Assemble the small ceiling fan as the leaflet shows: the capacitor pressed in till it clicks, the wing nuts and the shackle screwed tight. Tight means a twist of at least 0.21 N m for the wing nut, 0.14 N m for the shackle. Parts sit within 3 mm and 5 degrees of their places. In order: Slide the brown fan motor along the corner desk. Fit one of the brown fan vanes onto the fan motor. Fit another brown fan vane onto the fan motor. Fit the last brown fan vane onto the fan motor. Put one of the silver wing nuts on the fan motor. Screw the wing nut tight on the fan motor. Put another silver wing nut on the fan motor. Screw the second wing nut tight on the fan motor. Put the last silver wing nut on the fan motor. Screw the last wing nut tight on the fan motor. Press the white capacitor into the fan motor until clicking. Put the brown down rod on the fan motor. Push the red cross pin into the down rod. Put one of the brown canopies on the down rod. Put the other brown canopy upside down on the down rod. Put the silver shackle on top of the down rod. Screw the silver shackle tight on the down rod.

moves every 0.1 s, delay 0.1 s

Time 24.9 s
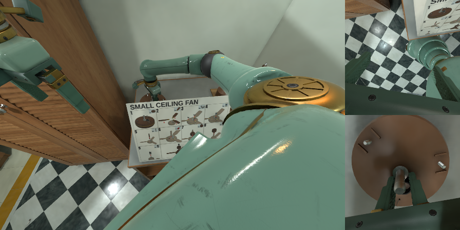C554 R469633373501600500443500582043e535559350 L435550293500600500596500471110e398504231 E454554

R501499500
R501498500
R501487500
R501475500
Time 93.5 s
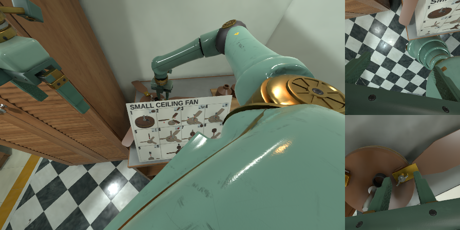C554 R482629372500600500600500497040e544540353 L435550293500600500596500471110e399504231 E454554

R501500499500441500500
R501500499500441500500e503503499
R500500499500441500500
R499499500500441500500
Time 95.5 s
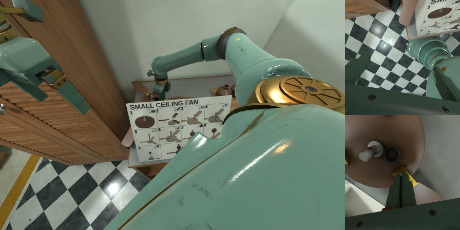C554 R482629372500600500558500582002e545543353 L435550293500600500596500471110e398504231 E454554

R500499500500536500500
R500499501500526500500
R500499501500513500500
R500499501500504500538
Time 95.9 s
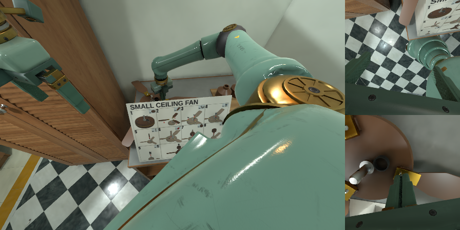C554 R482630372500600500588500547002e544542353 L435550293500600500596500471110e398504231 E454554

hold
hold
hold
R501499499
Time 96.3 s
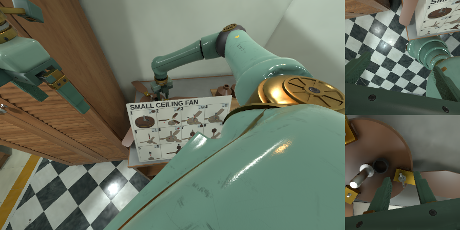C554 R482629372500600500589500546040e544542353 L435550293500600500596500471110e398504231 E454554

hold
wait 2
R502500500500482500500
R504500500500463500500
R506500500500452500500
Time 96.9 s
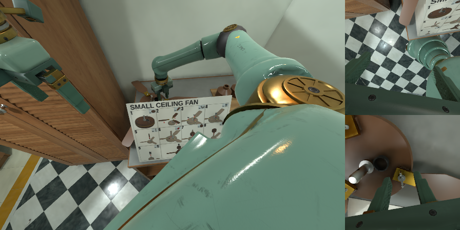C554 R483629372500600500574500567040e546543353 L435550293500600500596500471110e398504231 E454554

R507500500500447500500
R507501500500446500500e507502499
R506503500500450500500e505502499
R504506500500466500500
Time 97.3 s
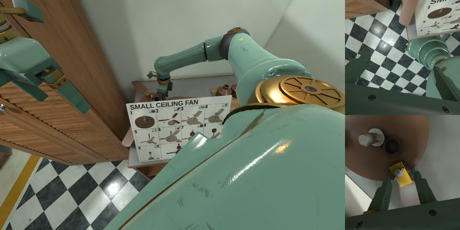C554 R486630372500600500506500600040e549544353 L435550293500600500596500471110e398504231 E454554

R503510499500483500500
hold
R500502500501499500460
hold
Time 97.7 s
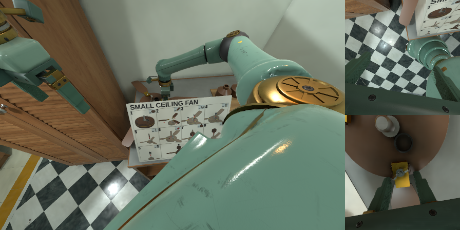C554 R487633372500600500491500600026e549546352 L435550293500600500596500471110e398504231 E454554

hold
hold
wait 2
R500500499500500500515
hold
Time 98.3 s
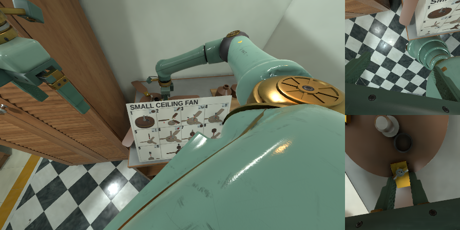C554 R487633372500600500491500600036e549546353 L435550293500600500596500471110e398504231 E454554

hold
hold
R500496500500497500500
R500490500500491500500
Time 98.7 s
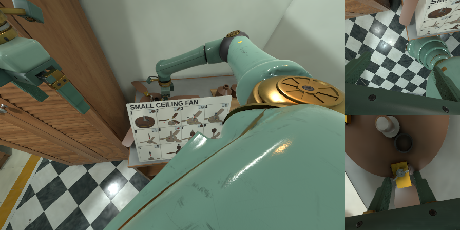C554 R487633372500600500489500599040e549546352 L435550293500600500596500471110e398504231 E454554

R498489500500479500500
R497493500500463500500
R496497499500452500500
R496499499500448500500
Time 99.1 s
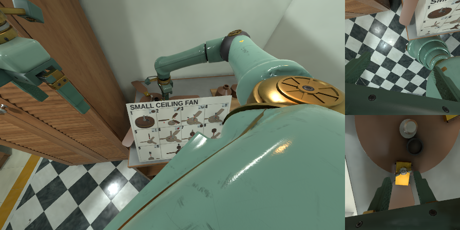C554 R486630372500600500444500583041e549546352 L435550293500600500596500471110e398504231 E454554

R496500499500447500500e495502501
R496500498500447500500
R496499497500448500500
R495499497500448500500
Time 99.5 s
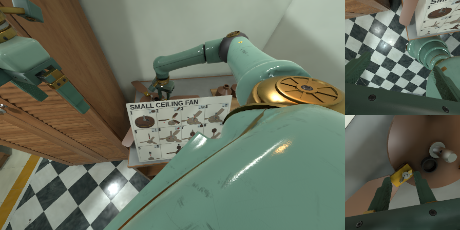C554 R484629372500600500402500520040e548547352 L435550293500600500596500471110e399504231 E454554

R496499499500450500500
R496499500500455500500
R497499500500467500500
R499500500500484500500
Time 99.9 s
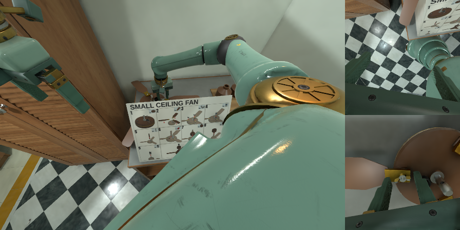C554 R482629372501600500410501457040e547549352 L435550293500600500596500471110e399504231 E454554

R500499500500496500460
hold
hold
hold
R499499499500507501500
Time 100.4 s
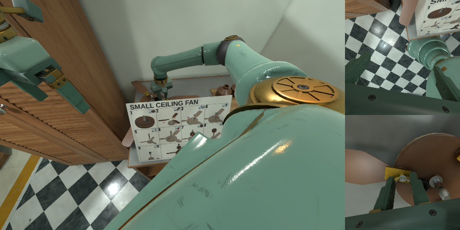C554 R482629372501600500411501454028e547549352 L435550293500600500596500471110e398504231 E454554

R499499499500519501500e499495501
R499499499500533500500
R499500499500544500500
R500499499500549500500
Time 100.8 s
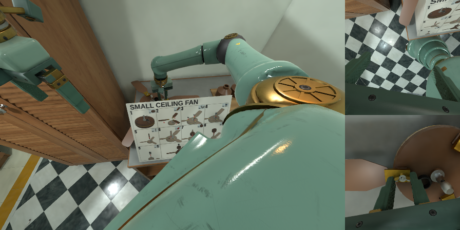C554 R482629372501600500401501487028e546547352 L435550293500600500596500471110e398504231 E454554

R500499499500551500500
R500499499500552500500
R500499499500552500500e497494501
R500499499500551500500
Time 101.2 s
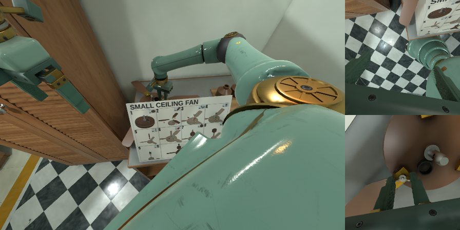C554 R482629372500600500419500559028e546546353 L435550293500600500596500471110e398504231 E454554

R500499499500551500500
R500499499500547500500
R500499499500538500500
R500499499500529500500
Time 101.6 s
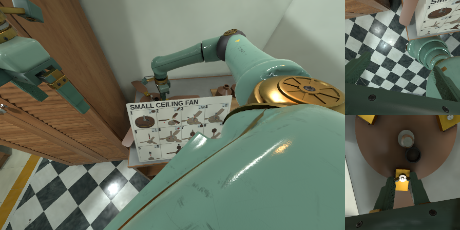C554 R482629372500600500477500597028e545545353 L435550293500600500596500471110e398504231 E454554

R500499499500523500500
R500499499500520500500
R500499499500520500500
R500499499500520500500e497495501
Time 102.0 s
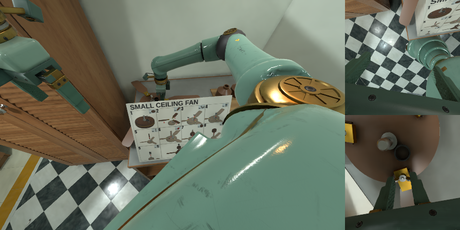C554 R482629372500600500511500599028e545544353 L435550293500600500596500471110e398504231 E454554

R500499499500520500500
R500499500500516500500
hold
hold
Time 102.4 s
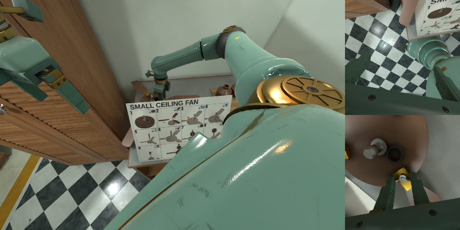C554 R482629372500600500535500594028e545543353 L435550293500600500596500471110e398504231 E454554

hold
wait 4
R499499500500508500500
R499499500500516500500
R499499500500518501500
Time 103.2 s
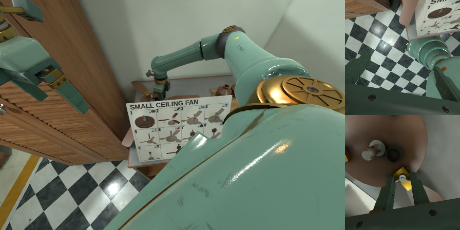C554 R482629372501600499543500590028e544543353 L435550293500600500596500471110e398504231 E454554

R500499500500518501500
R500499500500519500500
R500499500500519500500
R500499500500519500500
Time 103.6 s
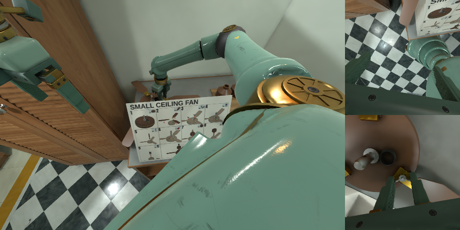C554 R482629372500600499566500576028e544542353 L435550293500600500596500471110e398504231 E454554

R500499500500517501500
R500499500500511501500
hold
hold
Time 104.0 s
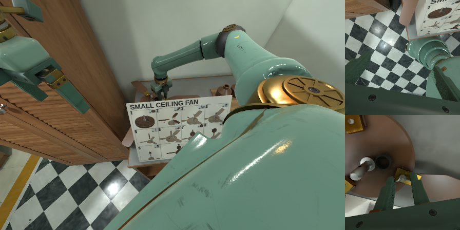C554 R482629372500600499579500561028e544542353 L435550293500600500596500471110e398504231 E454554

R500499500500511500500
R500499500500522500500
R500499500500526500500
R500499500500527500500e498494500
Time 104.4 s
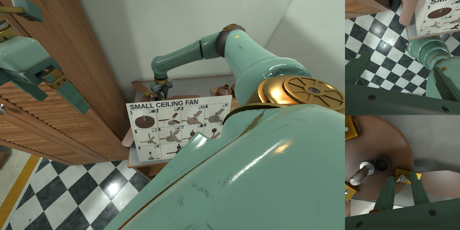C554 R482629372500600499590500543028e544542353 L435550293500600500596500471110e398504231 E454554

R500498499501527500500
R499498499501526500500
R499498499500519500500
R499498499500513500500
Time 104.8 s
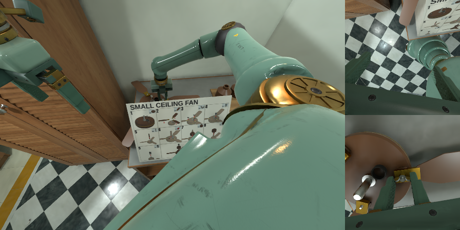C554 R482630372500600500600500507028e543540353 L435550293500600500596500471110e398504231 E454554

R500499499500496500500
hold
hold
hold
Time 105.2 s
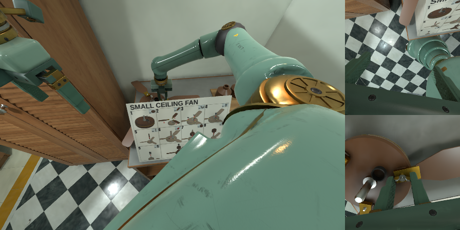C554 R482630372500600500600500508027e543540353 L435550293500600500596500471110e398504231 E454554

hold
R500499500500508500500
R500499500500515500500
R500499500500512500500
hold
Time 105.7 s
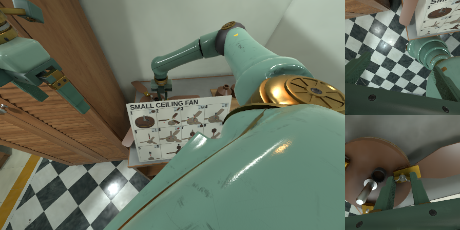C554 R482630372500600500600500496028e543540353 L435550293500600500596500471110e398504231 E454554

R500499499500502500500
hold
hold
R500499499500506500500
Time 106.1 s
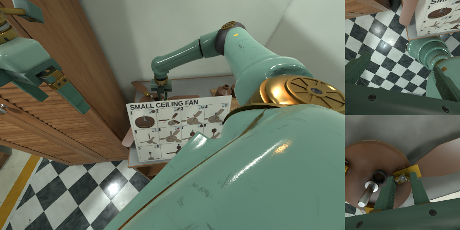C554 R482630372500600500600500494028e543540353 L435550293500600500596500471110e398504231 E454554

R499499500500512500500
R499499500500514500500
R499499500500513500500
R499499499500508500500
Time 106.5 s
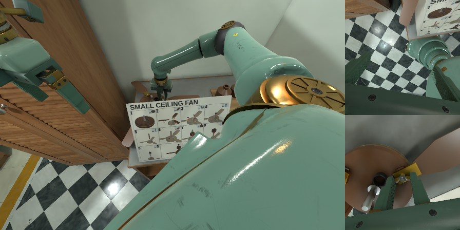C554 R482630372500600500597500477028e543540353 L435550293500600500596500471110e398504231 E454554

hold
hold
R499499499500509501500
R499499499500516501500
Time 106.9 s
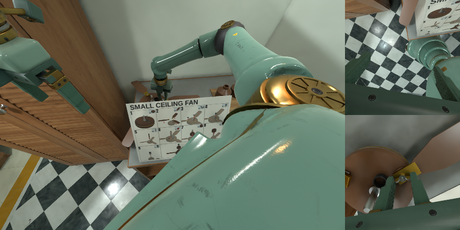C554 R482630372500600500595500470028e543540353 L435550293500600500596500471110e398504231 E454554

R500500499500519500500
R500500500500518500500
R500500500500511500500
R500500500500504500500
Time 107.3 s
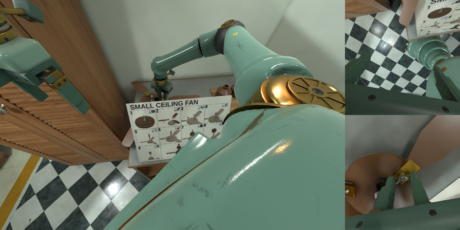C554 R482630372500600500586500449027e543539354 L435550294500600500596500471110e398504231 E454554

hold
hold
R500500500500511500500
R500500500500521500500e498495500
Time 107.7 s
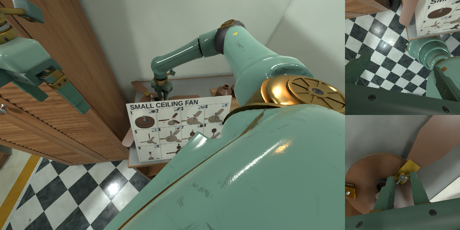C554 R482630372500600500583500444027e542539354 L435550293500600500596500471110e398504231 E454554

R500500500501526500500
R500500500501526500500
R499499500500525500500
R499499500500525500500
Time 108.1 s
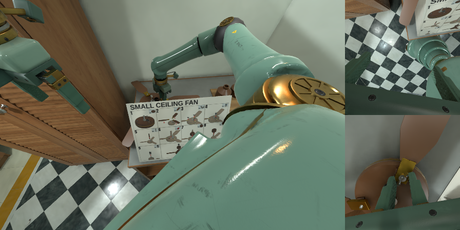C554 R482630372501600500555500416013e541537354 L435550294500600500596500471110e398504231 E454554

R499499499500525501500
R500499499500524500500e497493500
R500499499500515500500
hold
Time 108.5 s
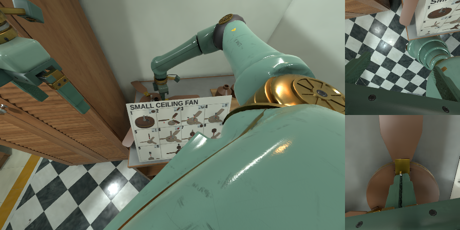C554 R482629372500600500526500403002e540535354 L435550293500600500596500471110e398504231 E454554

hold
R500499499500500500538
hold
hold
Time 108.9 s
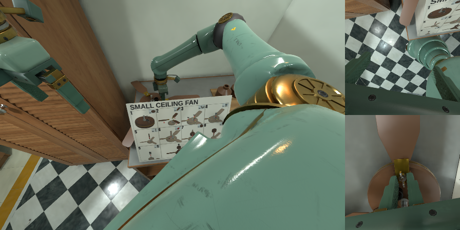C554 R482629372500600500525500403041e540535354 L435550293500600500596500471110e398504231 E454554

hold
R501500500500497500500
R501500500500485500500
R500500499500471500500
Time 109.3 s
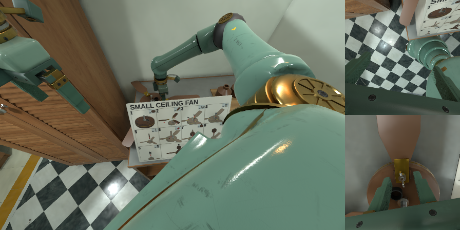C554 R482629372500600500534500406040e541536354 L435550293500600500596500471110e398504231 E454554

R500499499500457500500
R500499499500447500500e502505500
R500499500500442500500
R500500500500441500500
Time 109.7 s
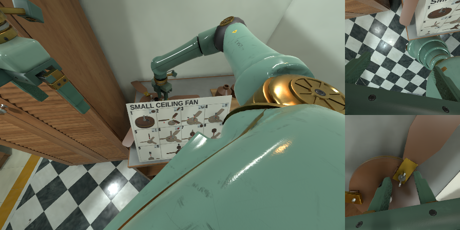C554 R482629372500600500588500453040e542538354 L435550294500600500596500471110e398504231 E454554

R500500500500441500500
R501500500500441500500e502504500
R501500500500441500500
R499499500500441500500
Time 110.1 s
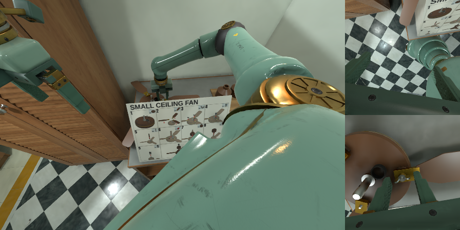C554 R482630372500600500593500537040e543540353 L435550293500600500596500471110e398504231 E454554

R499500499500441500500
R500500499500441500500
R501500500500441500500
R500499500500443500500e500503500
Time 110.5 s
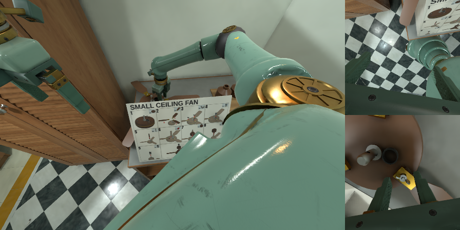C554 R482630372500600500531500595040e545544353 L435550293500600500596500471110e398504231 E454554

R500499500500451500500
R500499500500462500500
R501500500500479500500
R500499500500493500460
